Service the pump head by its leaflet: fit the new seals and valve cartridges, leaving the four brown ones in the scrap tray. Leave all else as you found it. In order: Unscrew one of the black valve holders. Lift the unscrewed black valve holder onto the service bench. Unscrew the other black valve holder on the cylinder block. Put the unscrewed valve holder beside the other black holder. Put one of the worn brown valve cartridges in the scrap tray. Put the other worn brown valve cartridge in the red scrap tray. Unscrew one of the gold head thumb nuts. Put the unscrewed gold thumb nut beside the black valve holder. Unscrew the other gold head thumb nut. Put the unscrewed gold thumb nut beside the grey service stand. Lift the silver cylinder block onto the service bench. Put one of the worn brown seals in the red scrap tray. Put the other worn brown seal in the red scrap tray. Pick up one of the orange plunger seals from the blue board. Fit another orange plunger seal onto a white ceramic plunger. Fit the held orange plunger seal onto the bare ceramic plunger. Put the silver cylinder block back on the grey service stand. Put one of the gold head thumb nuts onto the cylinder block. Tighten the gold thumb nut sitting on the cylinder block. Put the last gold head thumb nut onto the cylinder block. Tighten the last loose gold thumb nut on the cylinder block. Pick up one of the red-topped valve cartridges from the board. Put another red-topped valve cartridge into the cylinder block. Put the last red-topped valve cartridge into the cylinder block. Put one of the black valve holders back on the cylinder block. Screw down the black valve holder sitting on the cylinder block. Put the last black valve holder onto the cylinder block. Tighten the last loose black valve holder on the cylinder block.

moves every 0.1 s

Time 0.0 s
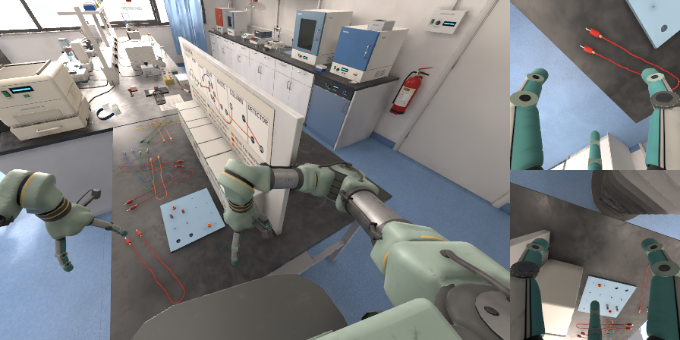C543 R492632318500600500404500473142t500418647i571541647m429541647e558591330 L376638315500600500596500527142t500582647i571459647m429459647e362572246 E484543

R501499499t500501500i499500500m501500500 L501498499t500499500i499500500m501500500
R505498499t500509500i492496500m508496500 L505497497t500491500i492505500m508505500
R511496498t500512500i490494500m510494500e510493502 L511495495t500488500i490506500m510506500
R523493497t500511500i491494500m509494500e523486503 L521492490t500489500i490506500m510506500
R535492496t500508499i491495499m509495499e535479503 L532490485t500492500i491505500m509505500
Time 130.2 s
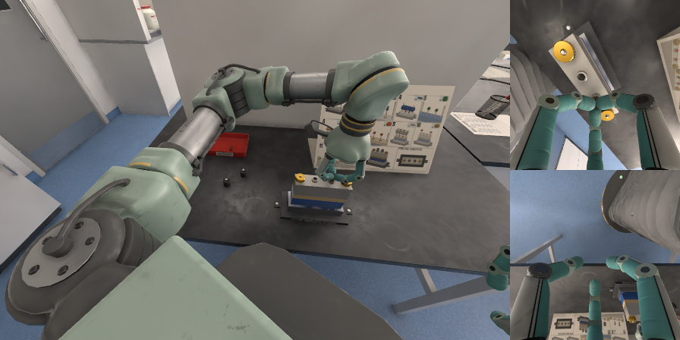C546 R586576259500600500420500560041t500471646i524514646m476514646e635545218 L550591329500600500511500599004t500511632i507496632m490495632e485546352 E537546

L500485499
L500487499
hold
hold
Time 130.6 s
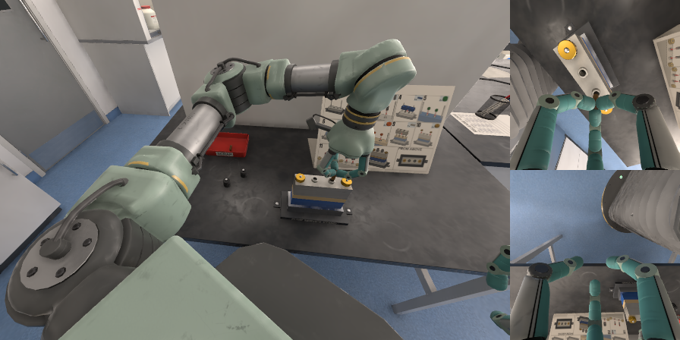C546 R586576259500600500420500560041t500471646i524514646m476514646e635545218 L550587329500600500511500599004t500510632i507496632m491495632e485543351 E537546

hold
L498498500
hold
L498497500
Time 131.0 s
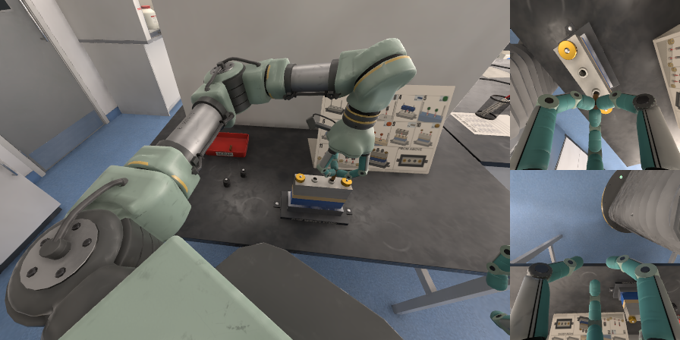C546 R586576259500600500420500560041t500471646i524514646m476514646e635545218 L550587329500600500511500599006t500511632i508495632m490494632e485543351 E537546

L498490500
L496484502
L485486511
L472494523
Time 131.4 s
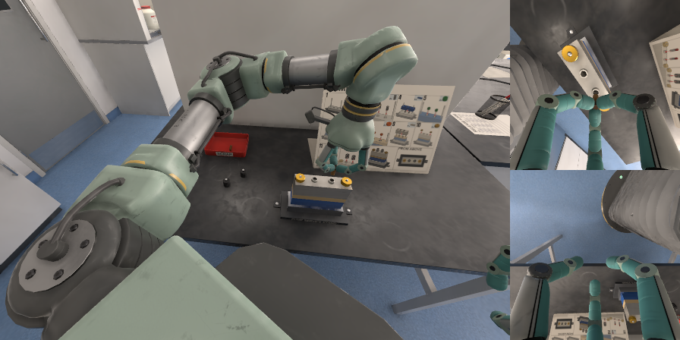C546 R586576259500600500420500560041t500471646i524514646m476514646e635545218 L548583331500600500511500599006t500511632i508495633m490494632e484540352 E537546

L457506536
L447514545
L441519550
L439521552
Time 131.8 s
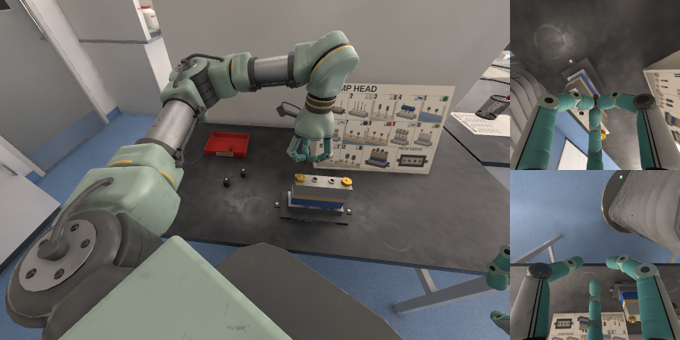C546 R586576259500600500420500560041t500471646i524514646m476514646e635545218 L532588345500600500511500599006t500511632i508495633m490494632e466542355 E537546

L439521551
L439520550
L439519551
L439520551
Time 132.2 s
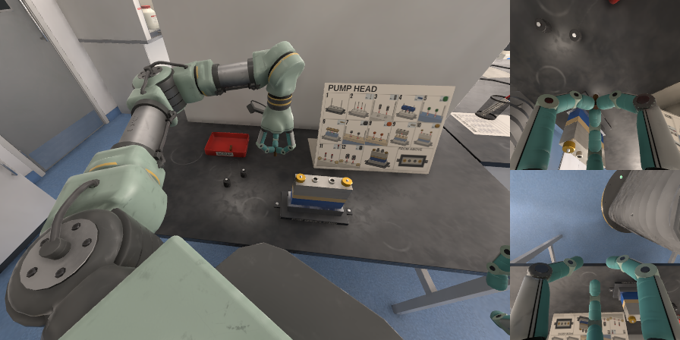C546 R586576259500600500420500560041t500471646i524514646m476514646e635545218 L513595362500600500511500599006t500511632i508495633m490494632e445546355 E537546

L439521552
L440521553
L440521552
L440521551
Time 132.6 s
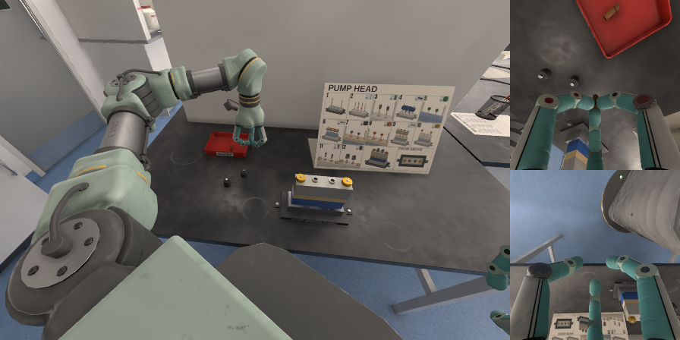C546 R586576259500600500420500560041t500471646i524514646m476514646e635545218 L494602379500600499511501599006t500511632i508495633m490494632e431549351 E537546

L440521551
L440520551
L443518549
L449516544
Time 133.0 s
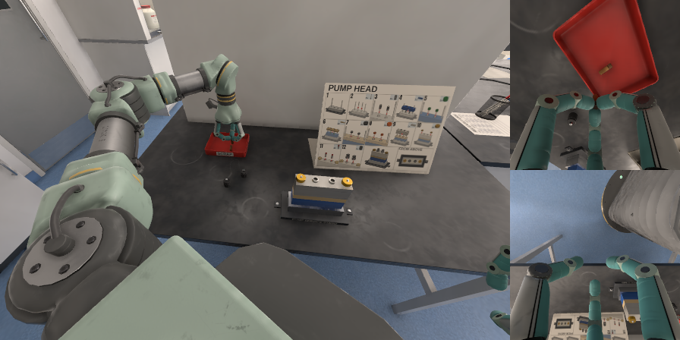C546 R586576259500600500420500560041t500471646i524514646m476514646e635545218 L475609396500600499511501599006t500511632i508495633m490494632e423551348 E537546

L460515534
L471514523
L484509512
L492504505
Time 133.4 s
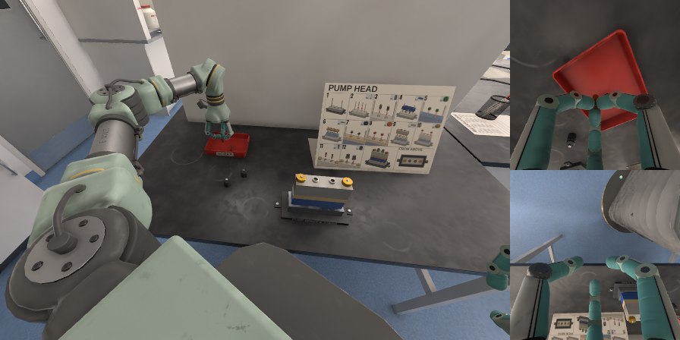C546 R586576259500600500420501560041t500471646i524514646m476514646e635545218 L466614404500600500511500599006t500511632i508495633m490494632e422553348 E537546

hold
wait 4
L501498498
L502497497
hold
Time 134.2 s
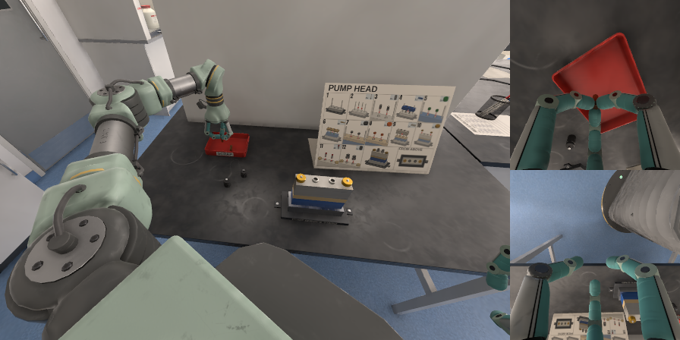C546 R586576259500600500420501560041t500471646i524514646m476514646e635545218 L465614404500600500511500599006t500511632i508495633m490494632e422553348 E537546

hold
L501498498
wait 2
L501501498
L502505498
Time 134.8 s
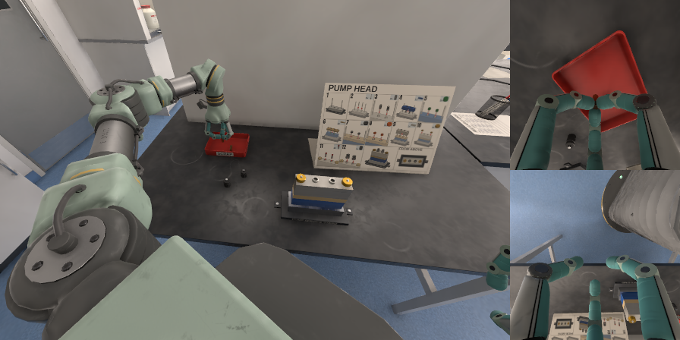C546 R586576259500600500420501560041t500471646i524514646m476514646e635545218 L466614404500600500511500599006t500511632i508495633m490494632e422553348 E537546

L502510498
L501514498
L500515499
L499515499
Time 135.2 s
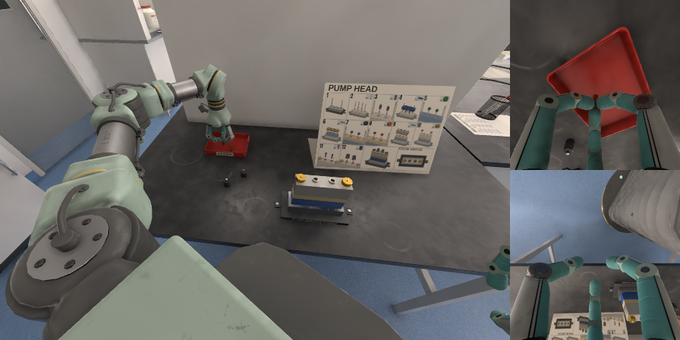C546 R586576259500600500420501560041t500471646i524514646m476514646e635545218 L466618404500600500511500599006t500511632i508495633m490494632e422555348 E537546

L499512499
L500509499
L500505498
hold
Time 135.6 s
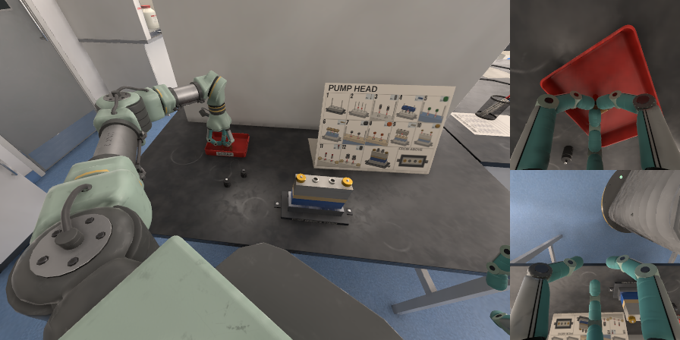C546 R586576259500600500420501560041t500471646i524514646m476514646e635545218 L466622404500600500511500599006t500511632i508495633m490494632e422557348 E537546

hold
hold
Lt500498499
Lt500499500i499500500m501501500
Lt500501500i501500500m499500500
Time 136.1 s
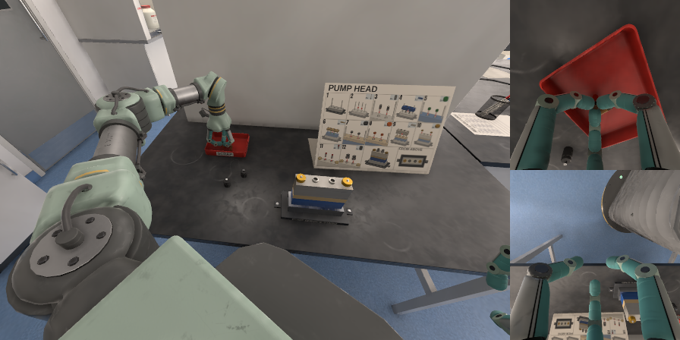C546 R586576259500600500420501560041t500471646i524514646m476514646e635545218 L466622404500600500511500599006t500512633i508495633m490494632e422557348 E537546

Lt500502500i502499500m498499500
Lt500504500i503498500m497498500
Lt500505500i504498500m496498500
Lt500512500i511493500m490494500
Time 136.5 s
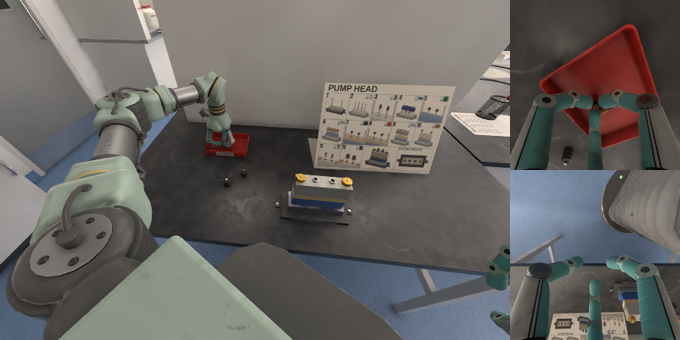C546 R586576259500600500420501560041t500471646i524514646m476514646e635545218 L466622404500600500511500599011t500514633i511494633m488493633e422557348 E537546

Lt500515501i515492500m487493500
Li513493500
Lt500506500
Lt500502499
